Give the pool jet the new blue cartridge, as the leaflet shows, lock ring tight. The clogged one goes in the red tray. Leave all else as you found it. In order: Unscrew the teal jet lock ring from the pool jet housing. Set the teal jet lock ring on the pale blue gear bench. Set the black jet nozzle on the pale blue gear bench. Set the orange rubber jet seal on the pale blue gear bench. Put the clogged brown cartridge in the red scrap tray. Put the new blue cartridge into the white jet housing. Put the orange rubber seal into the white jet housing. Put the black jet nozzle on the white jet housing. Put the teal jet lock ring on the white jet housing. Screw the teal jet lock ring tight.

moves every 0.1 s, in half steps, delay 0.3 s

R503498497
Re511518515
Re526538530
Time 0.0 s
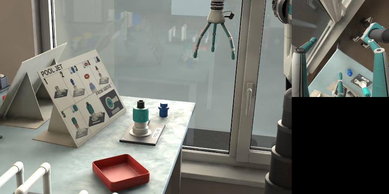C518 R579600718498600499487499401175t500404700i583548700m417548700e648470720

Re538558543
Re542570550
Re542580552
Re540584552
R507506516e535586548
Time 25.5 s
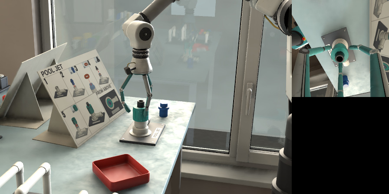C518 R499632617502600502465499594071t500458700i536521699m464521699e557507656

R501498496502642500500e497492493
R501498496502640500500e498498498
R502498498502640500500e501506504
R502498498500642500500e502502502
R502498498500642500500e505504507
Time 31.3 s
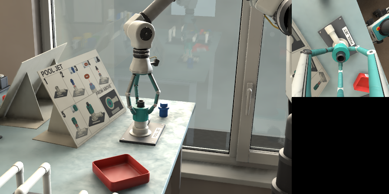C518 R497632615499600497530498405050t500470698i528518699m473516699e558506656

R502492498500446500500
R502492500500448500500
R502492500502448502500
R502492500502446502500
R502492500502446502500e506516511
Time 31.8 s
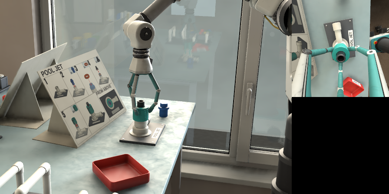C518 R497632615500600497562498422050t500470698i528517699m474516699e558508657

R502492500500446500500
R502492500500448500500
R504492501500448500500
R504492501502448502500
R504492501502446502500
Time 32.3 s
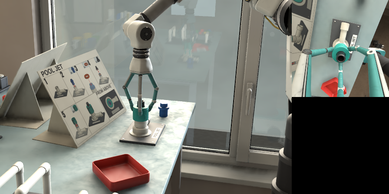C518 R497632614500600497586498449050t500470698i528517699m474516699e559510659

R502492500502446502500
R502492500500446500500
R502490500500446500500
R502490500500446500500e506514510
R502490500502446502500
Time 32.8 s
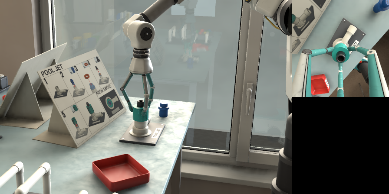C518 R498632614501600497599499483050t500469698i528517699m473516699e559512660

R502490502502448502500e503500503
R502490502500448502500e499490496
R500490502500450500500e500492498
R500490502500456500500m548476477
R500490502502462502500
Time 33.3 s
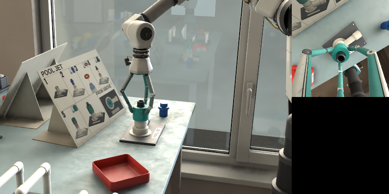C518 R498632614502600498598499520050t500469698i528517699m473516699e560513660

R500490502502468502500
R502490502500474502500
R502490502500482502500
hold
hold
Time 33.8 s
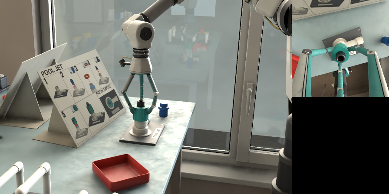C518 R499632615503600499588498548050t500469698i528517699m473515699e559512660

R500490502
Ri455468477m549477477
hold
hold
R500490502502496500500
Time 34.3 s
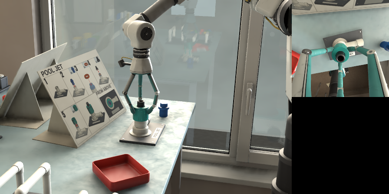C518 R499632615503600498584499555050t500469698i528517699m473515699e560512660

R500490502502492500500
R500490502500484500500
R500490500500478502500
R500490502500470502500
R500488502500462502500
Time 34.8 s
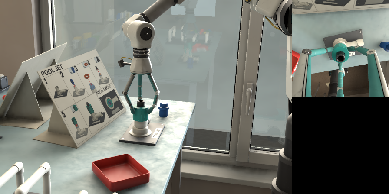C518 R499632615503600499583498556050t500469698i528516699m473515699e560512660

R500490502500456502500
R500490500500452502500e499492496
R498490500502450502500
R498490500502450500500
R498490502500450500500
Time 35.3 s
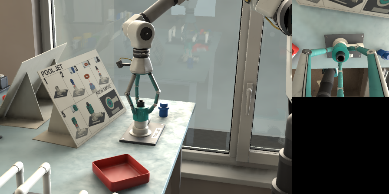C518 R499632615503600499569499572050t500469698i528516699m473515699e560513661

R498490502500450502500
R498490502500450502500
R498490500500448502500
R496490499500448502500
R496490499500448502500
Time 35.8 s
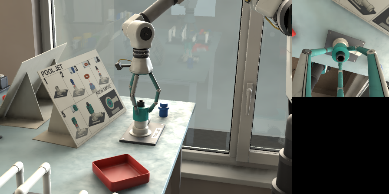C518 R500632615503600500537499593050t500468698i528516699m474515699e559512660

R498490500500448502500
R498490500500448500500e500492498
R498490500500450500500e499490496
R498490500500450500500
R498490500500450502500
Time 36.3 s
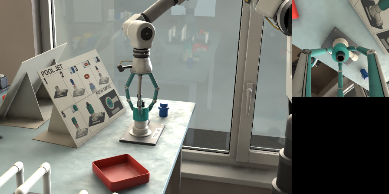C518 R500632616503600501506499600050t500468698i528516699m474515699e560513660

R498490500500448502500
R498490498500448502500
R497490497500448500500t500536489i453471478m546477478
R497490497500448500500
R497490497500450500500
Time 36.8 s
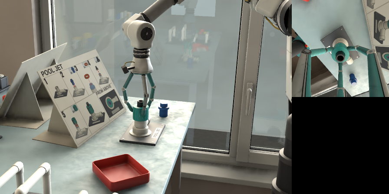C518 R499632617502600502471499596050t500468698i529515699m474515699e560512660

R498490498500450502500e502496500
R498490498500450502500e500492498
R499490496500448500500
R499490496500448500500
R499490496500448500500
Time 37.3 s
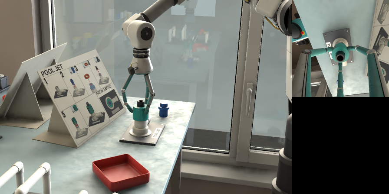C518 R499632617501600502440499580050t500468698i529515699m474515698e560513660

R499490496500448500500
R501490496500448500500
R501490496500448500500
R501490496500450500500
R501490496500450500500
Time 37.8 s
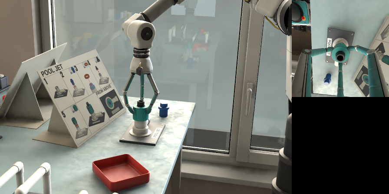C518 R499632617500600503416499554050t500468698i529515699m474515698e559512660

R501490496500448500500
R501490496500448500500
R501490496500450500500i453471477m546476478
R501490496500454500500
R501490496500460500500
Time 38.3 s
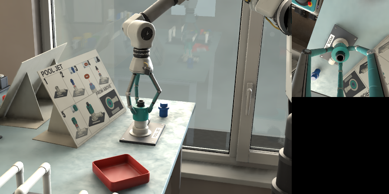C518 R498632617499600502402499518050t500468698i529515699m474515698e560513661

R501490496500466500500
R501490496500474500500
R501490496500480500500e508510510
hold
R503490497500492500500
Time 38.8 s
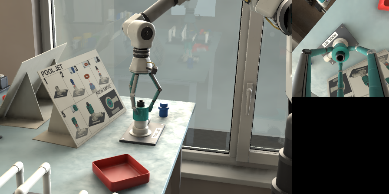C518 R498632617499600502401499489050t500468698i529515699m474515698e560514661

hold
hold
Ri452472477m545475478
hold
Rt500527492i463478485m535480485
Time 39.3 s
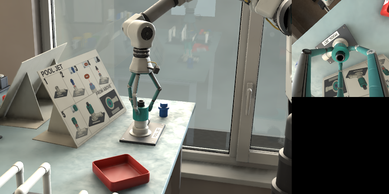C518 R497632617499600502402499482050t500468698i529515699m474515698e561515662

R501492496t500509498i487492497m513493497
Rt500499500i501500500m500501500
R502494498t500499500m499501500
Rt500499500i501501500m499501500
Rt500499500i502501500m499501500
R502498498t500495500i505503500m494504500
Rt500492500i506504500m492505500
Rt500494501
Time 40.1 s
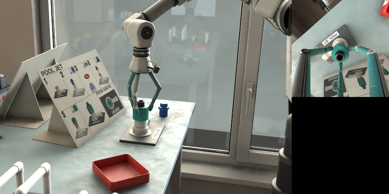C518 R497631617498600502402499481056t500465698i531516699m472516699e561515662

Rt500498501i502502500
hold
hold
R503498497500514500500
R503498497500528500500
R503498497500548500500
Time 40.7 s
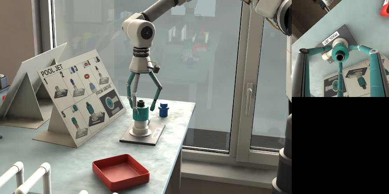C518 R497631617499600502402499481072t500457699i537521699m464521699e561515662

R502498498502564500500
R502498498502586500500
R502496498500602500500e497494495
R503496497500620500500
R502496498500630500500
